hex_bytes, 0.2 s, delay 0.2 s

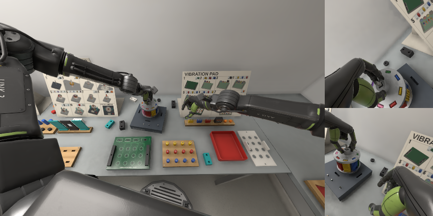R 120 445 361, -41 91 -7, -18 0 98, 28, tips 15 17 124, 15 77 125, 6 43 74, -10 40 66, -21 39 59. L -83 458 457, 5 100 1, -27 2 -96, 19, tips 14 -29 124, 23 -65 125, 6 -62 125, -10 -43 56, -22 -41 51. Base. Camera 609, 0 75 66, 100 0 0

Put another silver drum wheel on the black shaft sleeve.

800800800800800800B578008008008008008008008008008008008008008008007FF80281A800800800F4A800800800800800800800800800800800800800800800800800800
